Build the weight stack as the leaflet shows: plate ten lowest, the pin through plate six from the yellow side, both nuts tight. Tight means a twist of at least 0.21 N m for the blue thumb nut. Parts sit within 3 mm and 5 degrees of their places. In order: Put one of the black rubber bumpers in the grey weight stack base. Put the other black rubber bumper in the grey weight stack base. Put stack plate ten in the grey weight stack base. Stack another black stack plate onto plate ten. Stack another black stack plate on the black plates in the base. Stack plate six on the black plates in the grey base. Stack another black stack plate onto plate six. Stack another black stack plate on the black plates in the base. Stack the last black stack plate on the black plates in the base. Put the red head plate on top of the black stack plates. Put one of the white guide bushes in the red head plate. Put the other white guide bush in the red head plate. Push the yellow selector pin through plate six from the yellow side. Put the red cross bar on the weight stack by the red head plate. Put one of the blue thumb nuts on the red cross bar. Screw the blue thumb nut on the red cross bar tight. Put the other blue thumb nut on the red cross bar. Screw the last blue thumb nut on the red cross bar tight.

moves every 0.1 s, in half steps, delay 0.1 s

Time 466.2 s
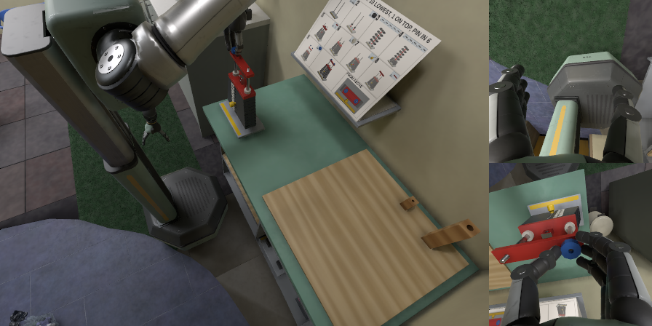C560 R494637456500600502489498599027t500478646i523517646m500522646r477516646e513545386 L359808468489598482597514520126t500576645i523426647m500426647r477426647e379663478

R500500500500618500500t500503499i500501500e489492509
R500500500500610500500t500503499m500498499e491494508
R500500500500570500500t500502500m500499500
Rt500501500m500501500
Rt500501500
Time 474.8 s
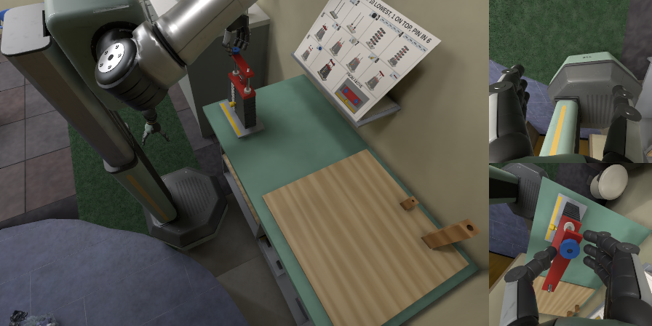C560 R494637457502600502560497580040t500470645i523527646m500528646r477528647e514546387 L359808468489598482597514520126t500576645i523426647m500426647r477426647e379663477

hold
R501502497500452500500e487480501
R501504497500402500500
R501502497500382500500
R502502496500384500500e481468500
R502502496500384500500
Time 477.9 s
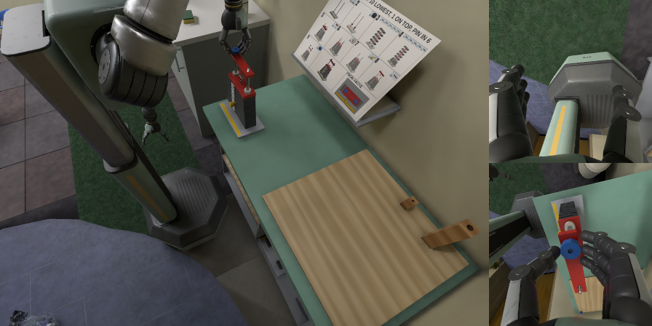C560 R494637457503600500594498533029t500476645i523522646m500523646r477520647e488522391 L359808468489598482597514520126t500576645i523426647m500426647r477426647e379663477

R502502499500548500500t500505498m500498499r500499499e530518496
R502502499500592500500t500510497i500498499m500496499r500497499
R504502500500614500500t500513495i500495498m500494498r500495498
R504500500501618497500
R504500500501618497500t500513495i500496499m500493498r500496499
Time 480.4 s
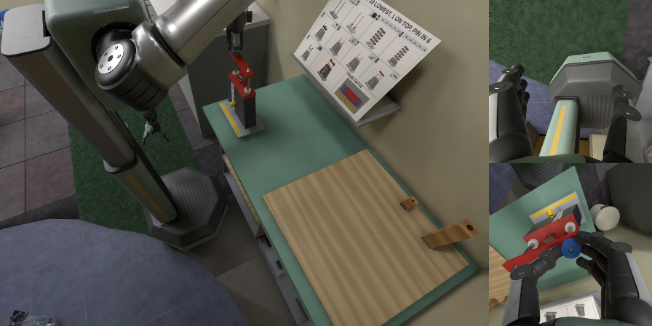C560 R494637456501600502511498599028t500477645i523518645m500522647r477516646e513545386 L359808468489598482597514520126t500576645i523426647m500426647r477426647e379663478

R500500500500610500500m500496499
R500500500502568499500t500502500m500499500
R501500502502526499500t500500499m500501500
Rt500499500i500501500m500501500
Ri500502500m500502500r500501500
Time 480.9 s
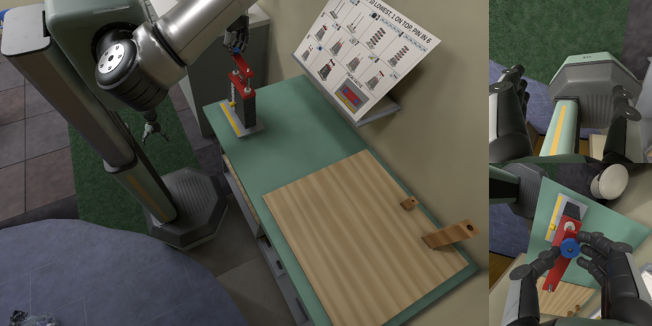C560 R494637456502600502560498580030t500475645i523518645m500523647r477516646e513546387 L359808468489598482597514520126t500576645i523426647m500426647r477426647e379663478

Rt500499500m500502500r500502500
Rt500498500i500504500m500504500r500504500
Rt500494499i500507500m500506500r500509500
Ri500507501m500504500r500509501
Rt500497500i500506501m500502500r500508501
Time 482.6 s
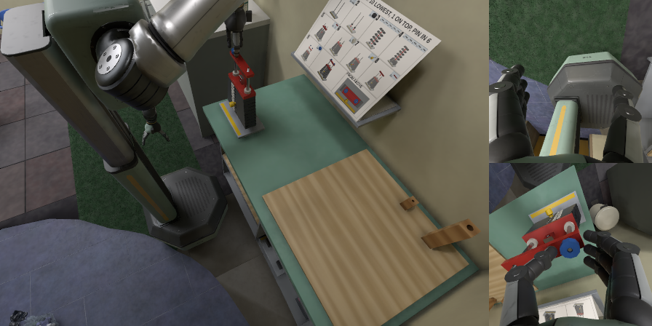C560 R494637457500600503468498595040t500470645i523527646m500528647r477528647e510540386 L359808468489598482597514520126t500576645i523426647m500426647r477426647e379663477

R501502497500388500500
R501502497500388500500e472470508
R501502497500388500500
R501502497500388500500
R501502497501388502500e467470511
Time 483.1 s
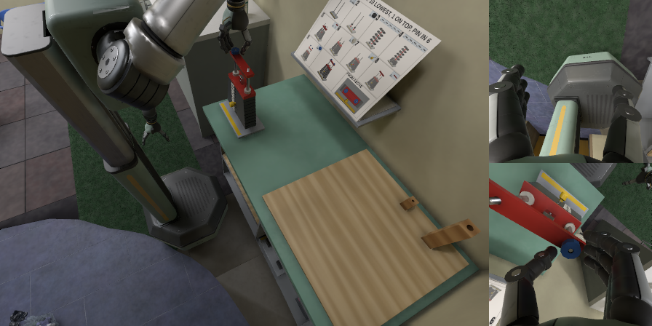C560 R494637457498600501402498520040t500470645i523527646m500528647r477528647e504533387 L359808468489598482597514520126t500576645i523426647m500426647r477426647e378663478

R501502497501390502500
R501502497500388500500
R501502497500386500500e457472514
R502502499501388502500
R501502497501388502500e471484510
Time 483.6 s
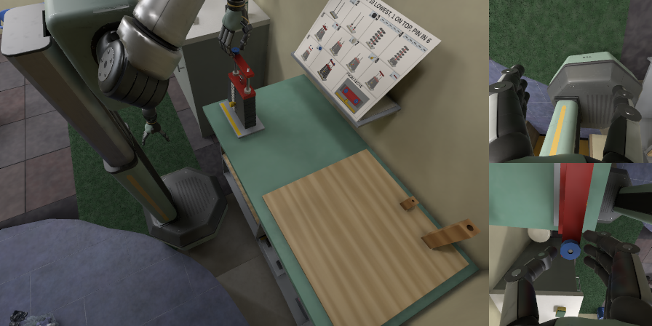C560 R494637457498600498434497425040t500470645i523527646m500528647r477528647e495526389 L359808468489598482597514520126t500576645i523426647m500426647r477426647e379663478

R501502497501388502500e488496507
R502502496501388502500e496500505
R503502498502388499500e493498504
R501502497502388499500e491496505
R499502498501388502500e493498504
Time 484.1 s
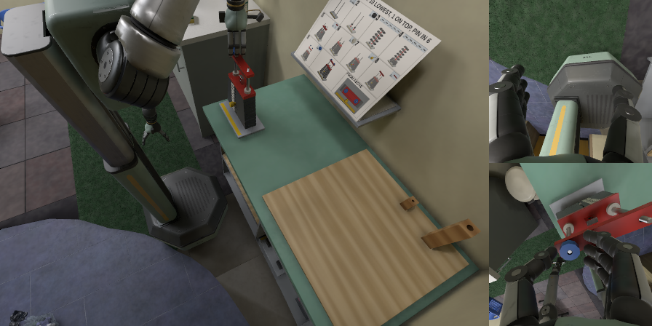C560 R494637457500600497532497405040t500470645i523527646m500528647r477528647e494526390 L359808468489598482597514520126t500576645i523426647m500426647r477426647e379663477

R499502498501390502500e490494503
R501502497500390500500e489494502
R501502497500386500500t500502500i500499500m500498500r500498500e494496501
R501502497501386502500t500505500i500495500m500495500r500495500e493494500
R501502497501394502500t500505500m500495500e495494499
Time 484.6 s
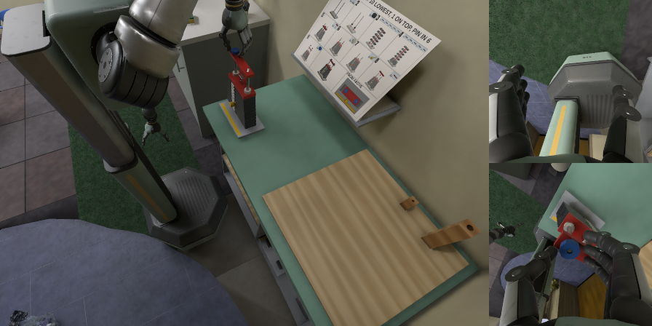C560 R494637457502600499598498481037t500472645i523526646m500526647r477526647e493525390 L359808469489598482597514520126t500576645i523426647m500426647r477426647e379663477

R501502497500436500500t500505500i500495500m500495500r500495500
R501502497500476500500t500505500i500495500m500495500r500495500
Rt500502500i500499500m500499500r500499500
R502502499500508500500t500506498i500498499m500497499r500498499
R502502499500548500500t500510496i500497499m500495498r500497499
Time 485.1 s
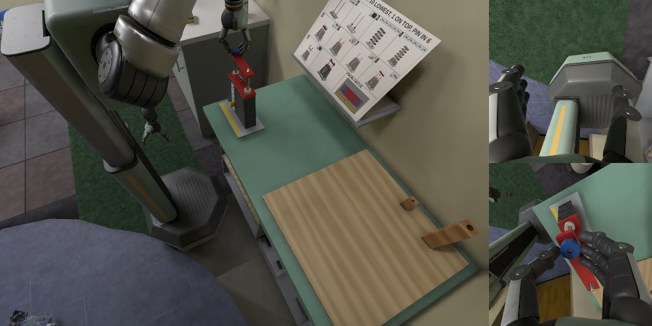C560 R494637457502600499600498508028t500476645i523521646m500522647r477521646e493524390 L359808468489598482597514520126t500576645i523426647m500426647r477426647e379663477

R502502499502590499500t500512496i500496499m500494498r500495499
R503502498502610499500m500493498r500496499
R503500498500612500500t500511497i500496499m500491498r500496499
R503500498500612500500
R505500497499612498500t500511497
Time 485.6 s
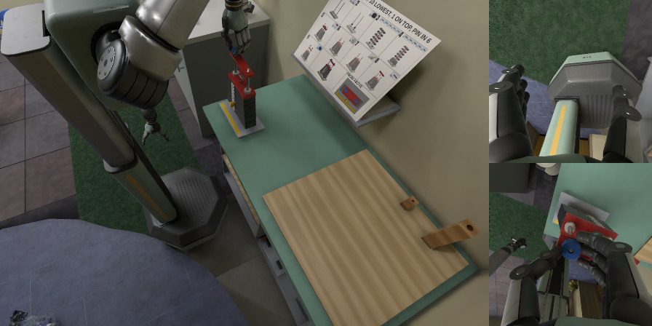C560 R494637457501600498565498424026t500479644i523516645m500522647r477515645e501531389 L359808468489598482597514520126t500576645i523426647m500426647r477426647e379663477

R505500497499614498500
R505500497500614500500t500510497
R504500495500614500500t500508497
R502500496500612500500t500507498i500501501m500493498r500501501e518522499
R502500496500614500500t500506498i500502501e511512498
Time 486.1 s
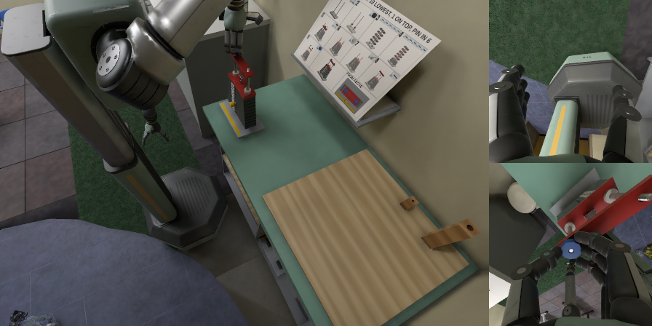C560 R494637457498600498466498406026t500479645i523515645m500523647r477515645e509540388 L359808469489598482597514520126t500576645i523426647m500426647r477426647e379663477

R502500496500612500500r500502501
R501500495500612500500t500505498m500494498
R502500496500612500500t500504499i500501500
R501500497500612500500m500493498r500501500e504510500
R500500496500612500500e491488501
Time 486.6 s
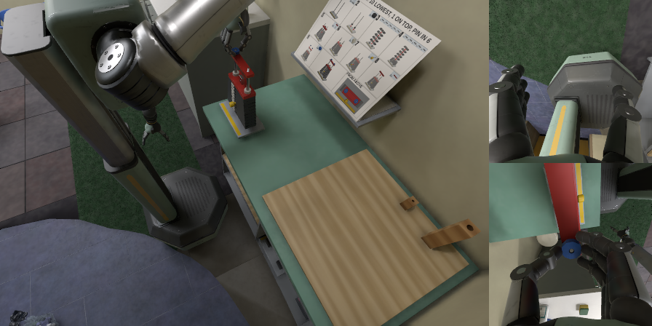C560 R494637457497600501402498482027t500479645i523517646m500523647r477517646e513546387 L359808468489598482597514520126t500576645i523426647m500426647r477426647e379663478

R498498497500612500500m500492498
R499500498500612500500e495492503
R501500497498614501500
R501500497500614500500e493494504
R499500498500612500500e495494503
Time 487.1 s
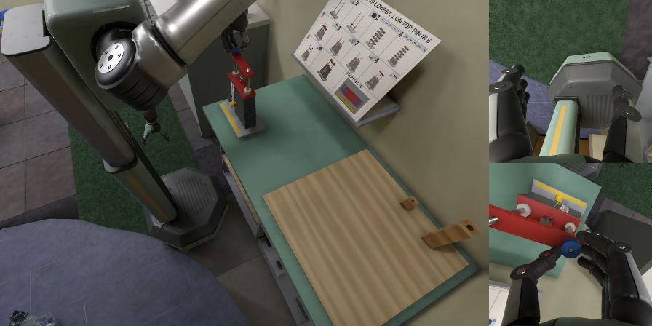C560 R494637456499600502436498576027t500478645i523517646m500522647r477517646e514545386 L359808468489598482597514520126t500576645i523426647m500426647r477426647e379663478

R499500498500612500500e491490505
R498502497500612500500e492494507
R496502498500614500500e490492506
R499502498500612500500e491494508
R497502499501604502500m500496499
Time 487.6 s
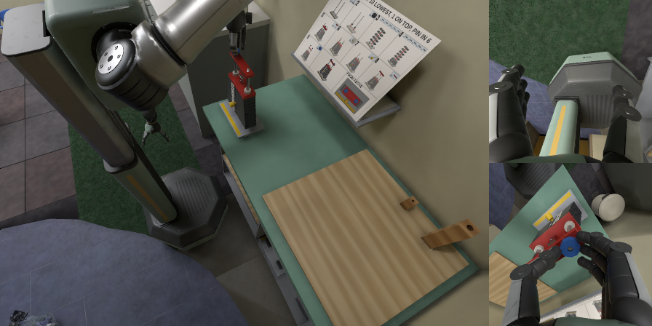C560 R495637456502600501534498594027t500477645i523517646m500521647r477517646e513544387 L359808468489598482597514520126t500576645i523426647m500426647r477426647e379663478

R497502502501566502500t500502500m500499500
R498502501500526500500t500499500m500501500
Ri500501500m500501500r500501500
Rt500499500i500502500m500502500r500502500
hold
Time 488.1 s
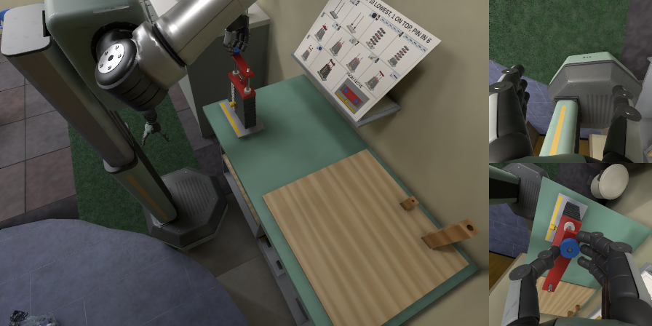C560 R494637457502600501560498580031t500475646i523518646m500523647r477518646e513546387 L359808468489598482597514520126t500576645i523426647m500426647r477426647e379663477

Rt500498499i500504500m500504500r500504500
Rt500494499i500508500m500506499r500508500
Rt500494499i500508501m500504500r500508501
Rt500496500
Rt500499500
Ri500502500r500502500
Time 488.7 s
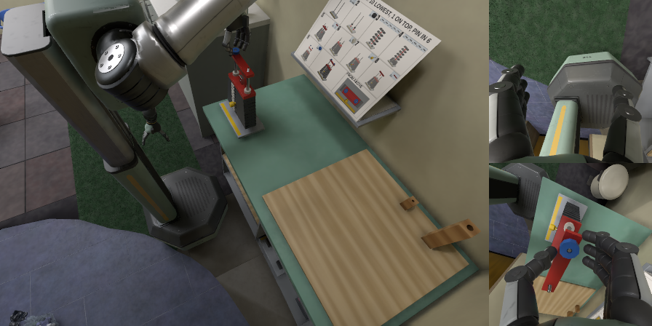C560 R494637457502600501560498580041t500470645i523527646m500528647r477527647e513546387 L359808468489598482597514520126t500576645i523426647m500426647r477426647e379663478

Rt500501500
Ri500501500
hold
R501502497500494500500
R501502497500466500500e489484502
R501502497500434500500
R501502497500410500500
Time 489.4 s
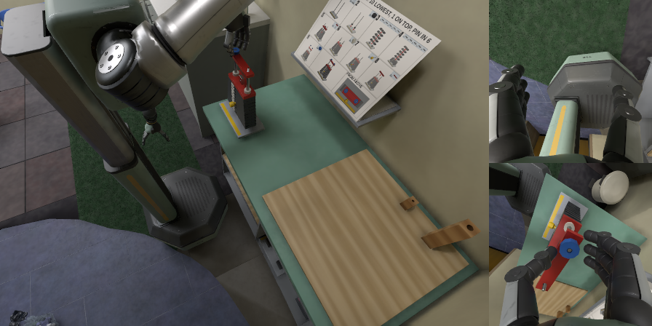C560 R494637457502600502538498593041t500470645i523528646m500528647r477528647e512544387 L359808468489598482597514520126t500576645i523426647m500426647r477426647e379663478

R501502497501396502500e483470499
R501500497501392502500
R500502496500392500500
R500504496500392500500e475470506
R501502497500390500500
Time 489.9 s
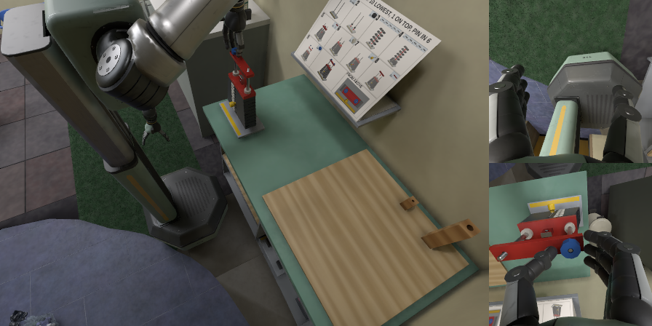C560 R494637457499600502443498582041t500470645i523528646m500528647r477528647e508537386 L359808468489598482597514520126t500576645i523426647m500426647r477426647e379663477

R501500497500392500500
R501502497500392500500e469472507
R501502497500392500500
R502502499500390500500
R502502499500390500500e462470511
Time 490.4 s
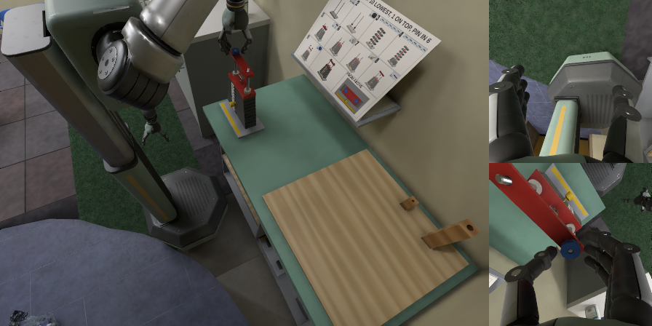C560 R494637457499600500400499494041t500470645i523528646m500528647r477528647e502531388 L359808468489598482597514520126t500576645i523426647m500426647r477426647e379663478

R501502497500396500500t500502500i500499500m500497500r500498500
R501504497500408500500t500505500i500495500m500495500r500495500
R500506496500428500500
R502508496500458500500t500503499i500499500m500498499r500499500e481490507
R501510497t500509498i500497499m500495499r500496499e488494507
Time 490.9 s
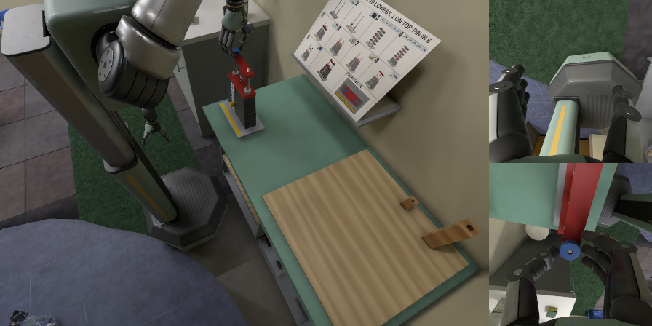C560 R494637456499600499430499429032t500474645i523524646m500524647r477524647e495526390 L359808468489598482597514520126t500576645i523426647m500426647r477426647e379663478

Rt500503500i500498500m500496500r500497500e494498506
Rt500499500i500496500m500496500r500495500
R501504497m500501500
Rt500499500i500496501r500495500
Ri500496501
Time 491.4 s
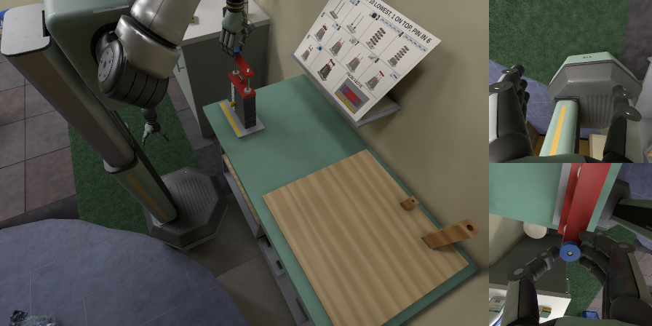C560 R494638456499600499430499428031t500474645i523521646m500523647r477519646e495526390 L359808468489598482597514520126t500576645i523426647m500426647r477426647e379663477

Ri500496500
R502506499t500503499i500498499m500498499
R502506499501500502500t500513496i500494498m500493498r500495498
Rt500521492i500491497m500488497r500491496
Rt500523491i500490497m500487497r500490496
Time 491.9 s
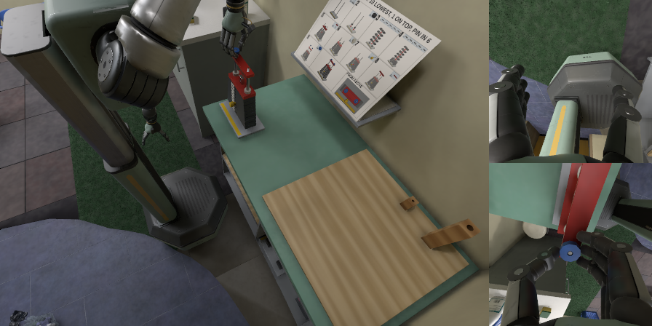C560 R494638457499600499430498428027t500478644i523515645m500522646r477513645e495526390 L359808468489598482597514520126t500576645i523426647m500426647r477426647e379663477

Ri500492498m500485496r500492498
Rt500520492i500495499m500483495r500494499
Rt500520492i500496499m500481494
hold
Rt500519493i500499500r500498500
Rt500518493i500501500r500499499
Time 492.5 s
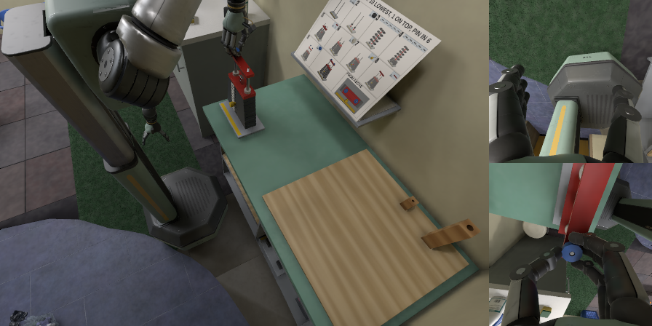C560 R494638457499600499430498428026t500480644i523507643m500523647r477506643e495526390 L359808468489598482597514520126t500576645i523426647m500426647r477426647e379663477

Rt500517494m500482495
Ri500502501m500483495r500500499
R497502495500508500500t500516494r500501500
R497502495500550500500
R497502495500592500500
R497502495500614500500t500515495m500485496r500498500e526522493
R499502494499610498500m500484496
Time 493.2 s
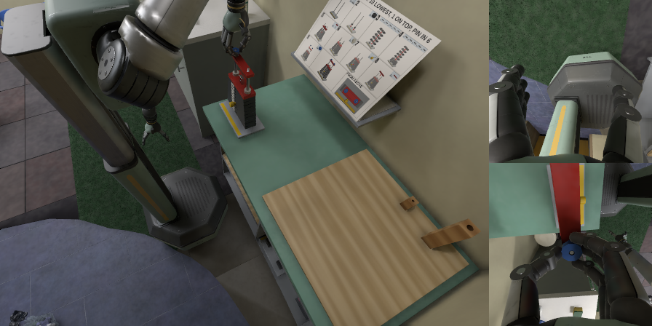C560 R494638457498600500403498476025t500480644i523508643m500523647r477507643e500530388 L359808468489598482597514520126t500576645i523426647m500426647r477426647e379663478

R497502495499572498500
R495502496500528500500t500513495m500484495
Rt500513495i500501500
Rt500512496m500486496r500501501
R498502497500506500500t500511497i500502501
R498502497500530500500
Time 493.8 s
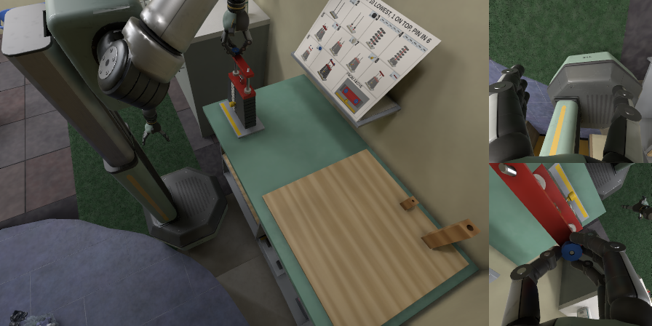C560 R494638457499600500400499507026t500480644i523509644m500523647r477506644e503532388 L359808468489598482597514520126t500576645i523426647m500426647r477426647e379663478

R498502497500550500500t500510497r500501500
R497504495500540500500m500487496
R499504498t500512495i500501500m500487496r500501500
hold
hold
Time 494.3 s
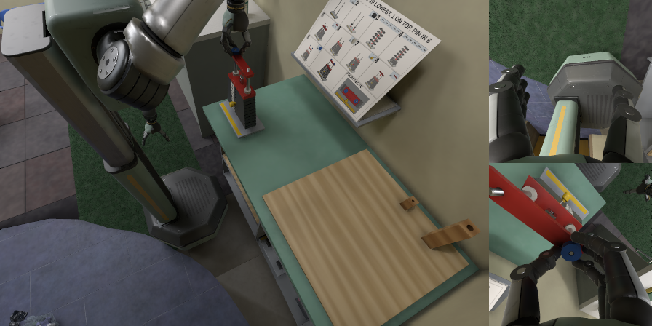C560 R494638456498600500404498529031t500478645i523510644m500526648r477508644e505534388 L359808468489598482597514520126t500576645i523426647m500426647r477426647e379663478

Rt500511496i500502501m500488497r500502501
Rt500504498i500508502m500494498r500509502
Rt500496500i500515502m500500499r500517502
Rt500493500i500515502m500502499r500518502
Rt500492500r500516501
Rm500502499
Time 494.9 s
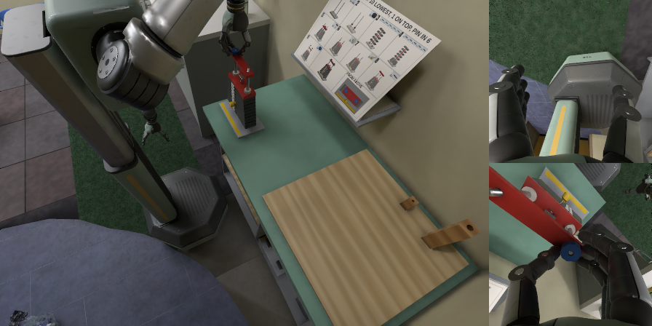C560 R494638457498600500405498531035t500474645i523524647m500526647r477523646e505534388 L359808468489598482597514520126t500576645i523426647m500426647r477426647e378663478

Rt500497500r500503500
hold
hold
Rt500501500
R501498497
R501494497
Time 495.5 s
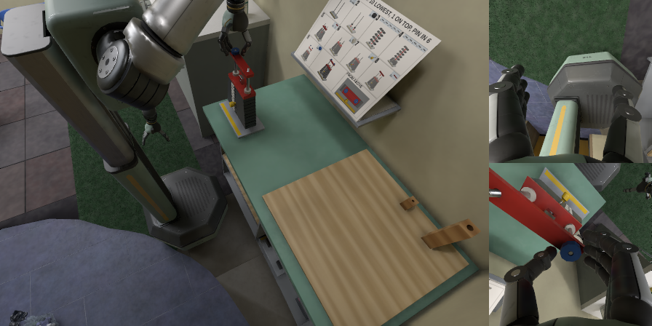C560 R494638457499600500405499531040t500470645i523527647m500528646r477528647e505534388 L359808468489598482597514520126t500576645i523426647m500426647r477426647e378663478

R501494497500484500500
R501496497500458500500e479478503
R502498499500432500500
R499500498500416500500
R499502498501408502500
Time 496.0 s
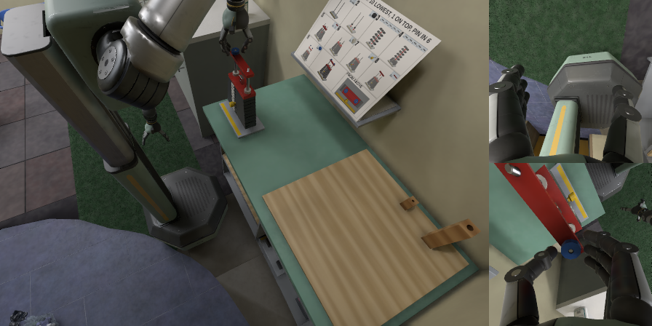C560 R494637457499600499401499487040t500470645i523527647m500528646r477528647e501530388 L359808468489598482597514520126t500576645i523426647m500426647r477426647e379663478

R502502496501406502500e465472507
R502504496502418499500t500503500i500496499m500497500r500497500
R501506497502438499500t500505500m500496500r500495500
R499508498501462502500m500496500r500495500
R502510499500484500500m500499500r500499500
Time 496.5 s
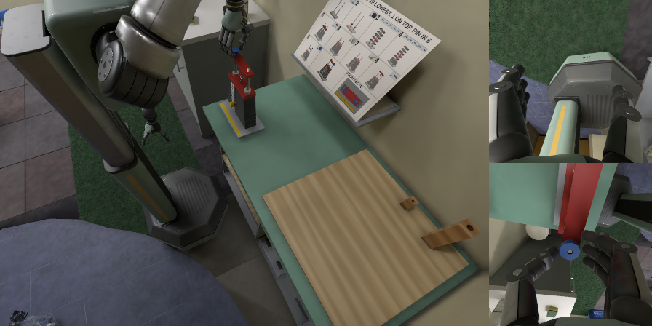C560 R494637457499600499429499429033t500474645i523524646m500525646r477525647e495526389 L359808468489598482597514520126t500576645i523426647m500426647r477426647e379663477

Rt500509498i500495499m500496499r500496499
Rt500502500i500498500m500498500r500497500
R501504497t500499500i500497500m500496500r500496500
Ri500497501m500501501r500496501
Rr500496500
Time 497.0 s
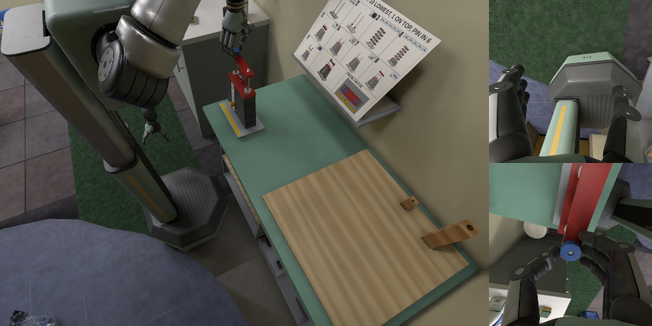C560 R494638457499600499430499428030t500475645i523520646m500522646r477520647e495526390 L359808468489598482597514520126t500576645i523426647m500426647r477426647e379663477

Ri500497501r500496500
Rt500502500i500499500m500499500r500499500
Rt500512496i500495498m500493498r500495498
Rt500520493i500491497m500489497r500491497
Rt500523490i500489496m500488496r500489496
Rt500520491m500487496
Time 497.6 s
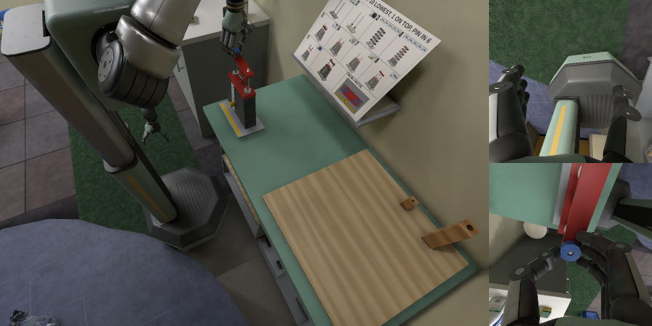C560 R494638457500600499430499428025t500479644i523514644m500522646r477512645e495526390 L359808468489598482597514520126t500576645i523426647m500426647r477426647e379663477

Rt500520492i500494498m500484495r500494498
Ri500497500m500483495
hold
Rm500482495r500499500
Rt500518493
Rt500517493i500501500m500483495r500500501
Rt500515494
Rt500515495i500502501m500484496r500501500
Rt500514495i500502501
Rm500485496
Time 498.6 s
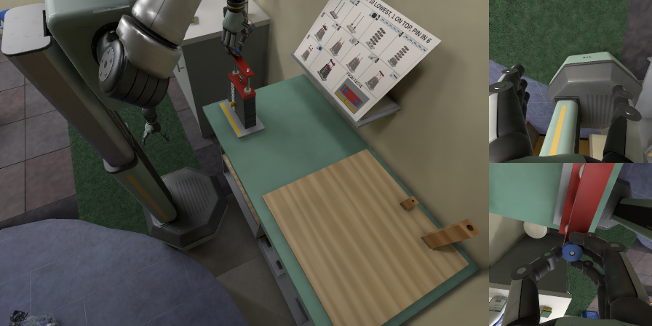C560 R494638457499600499430499428025t500480644i523508643m500523647r477506643e495526390 L359808469489598482597514520126t500576645i523426647m500426647r477426647e379663478

R497502495500522500500t500513495i500502500m500486496
R497502495500564500500m500487496r500502501
R499502494500570500500t500512496
R499502494500540500500
Rt500513495m500486496
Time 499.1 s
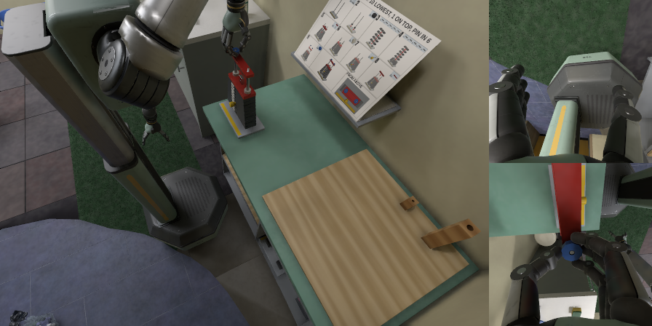C560 R494638457499600500409499458026t500480644i523510643m500523647r477508644e499529389 L359808468489598482597514520126t500576645i523426647m500426647r477426647e379663477

hold
hold
R499502494500528500500
R499502494500548500500e506506499
R499502491498536501500
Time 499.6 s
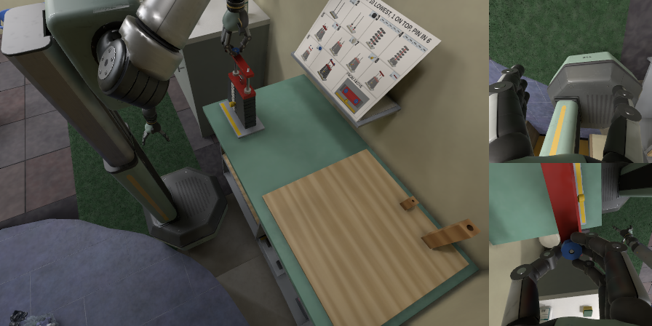C560 R494638457499600500403499475026t500480644i523510643m500523647r477508644e500530389 L359808468489598482597514520126t500576645i523426647m500426647r477426647e379663478

hold
R498502492500506500500t500515495i500499501m500485496r500499500
R497502495
hold
R497502495500504500500
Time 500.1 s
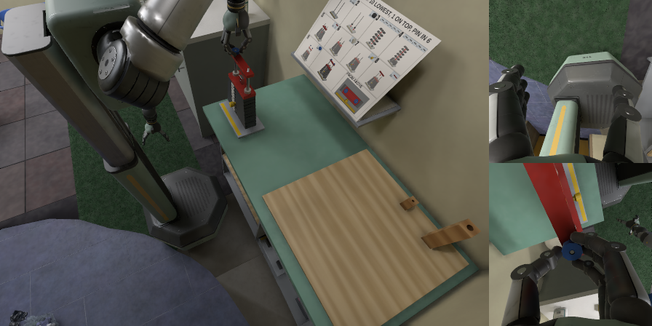C560 R494638457499600500402499482026t500480644i523509644m500523647r477507644e501530389 L359808469489598482597514520126t500576645i523426647m500426647r477426647e379663478

R497502495500524500500t500513495
R497502495500544500500t500511496r500501500
R497502495500536500500i500501500m500486496
Rt500510496i500502500m500487496
Rt500510497r500501501
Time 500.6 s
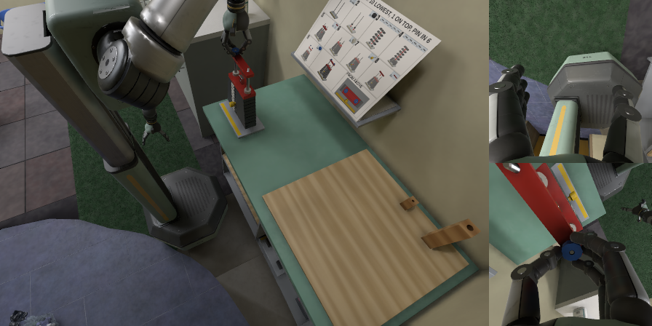C560 R494638457499600500400499503026t500480644i523509644m500523647r477508644e503532388 L359808468489598482597514520126t500576645i523426647m500426647r477426647e379663478

hold
Rt500508497m500490497
Rt500503499m500497499r500499499
Rt500500499m500501500r500500499
Rt500499500
Ri500501500m500501500r500502500
Rt500499500i500502500m500501500
Rt500498500i500504500m500503500r500504500
Rt500493500i500510501m500506500r500510501
Rt500489500i500516502m500509500r500517502
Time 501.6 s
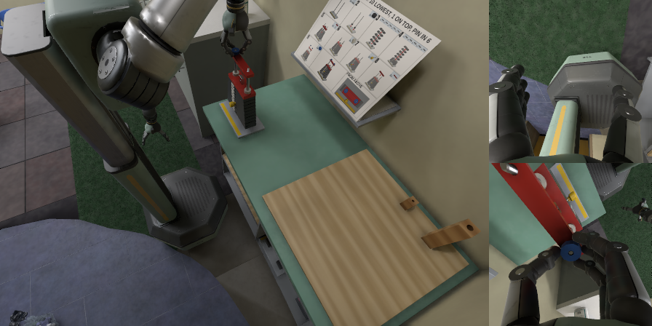C560 R494638457499600500400499504032t500476645i523513644m500526647r477511644e503532388 L359808468489598482597514520126t500576645i523426647m500426647r477426647e379663478

Rt500489500i500515502r500517502
Rt500495500i500511501m500503499r500512502
Rt500499500m500500499r500507501
Rm500498499
Rm500499500
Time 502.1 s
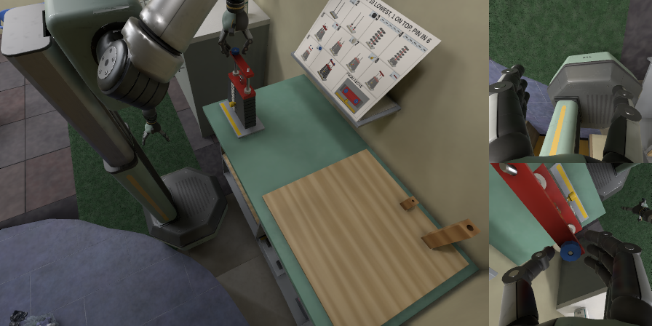C560 R494638457499600500400499504047t500467645i523531646m500531646r477530646e503532388 L359808468489598482597514520126t500576645i523426647m500426647r477426647e379663478

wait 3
R501496497
R501486497
R501474497
R501468497
R501474497e482478494
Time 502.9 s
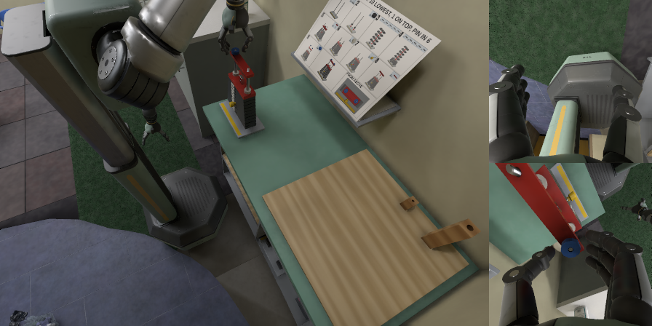C560 R494634457499600500400499504047t500467645i523531646m500531647r477530646e502530386 L359808468489598482597514520126t500576645i523426647m500426647r477426647e379663478

R501482497
R501492497
hold
hold
R501502497
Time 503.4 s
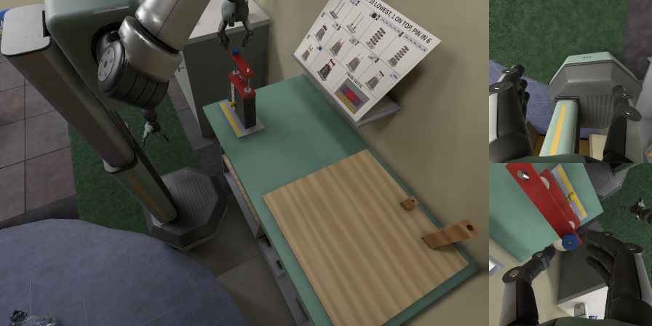C560 R494630457499600500400499504047t500467645i523531646m500531647r477530646e500528386 L359808468489598482597514520126t500576645i523426647m500426647r477426647e379663478

R501500495
R505496481
R511490461
R523486430
R530484403
